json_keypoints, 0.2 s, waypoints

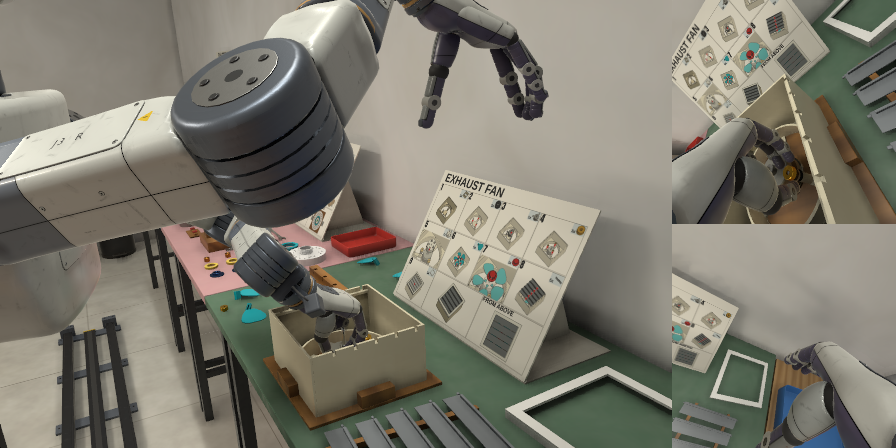R 623 -124 1260, 0 0 -100, 100 0 0, 96, tips 15 -12 123, 21 106 124, 4 106 125, -13 107 122, -28 104 102. L 472 80 867, 2 14 -99, -93 -37 -7, 21, tips 15 -28 124, 24 -65 125, 6 -65 125, -10 -40 66, -21 -39 59. Base. Camera 353 -762 1346, 14 95 -29, 98 -17 -8
{"right": {"points": [623.1, -124.4, 1379.9, 565.0, -124.3, 1259.9, 681.0, -124.3, 1259.8], "thumb": [15.0, -12.0, 123.1], "index": [21.1, 105.6, 124.2], "middle": [4.0, 106.2, 125.3], "ring": [-12.5, 106.7, 121.6], "little": [-28.1, 104.4, 102.2]}, "left": {"points": [470.3, 63.1, 985.3, 453.2, 72.1, 865.1, 491.7, 87.3, 867.9], "thumb": [14.7, -28.3, 124.3], "index": [23.9, -65.0, 125.0], "middle": [6.3, -64.6, 124.9], "ring": [-9.6, -40.3, 65.9], "little": [-21.5, -39.3, 59.4]}, "base": [0.0, 0.0, 0.000]}

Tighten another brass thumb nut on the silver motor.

{"right": {"points": [622.4, -122.8, 1380.0, 564.4, -122.7, 1259.9, 680.4, -122.7, 1260.0], "thumb": [14.9, -11.9, 123.1]}, "left": {"points": [470.3, 64.4, 984.7, 454.1, 74.1, 864.6, 491.0, 88.9, 867.4], "thumb": [14.6, -30.8, 124.3], "index": [23.9, -63.0, 125.0], "middle": [6.3, -62.7, 124.9], "ring": [-10.3, -40.1, 65.5], "little": [-21.5, -39.5, 59.4]}, "base": [-0.1, 0.4, 0.000]}
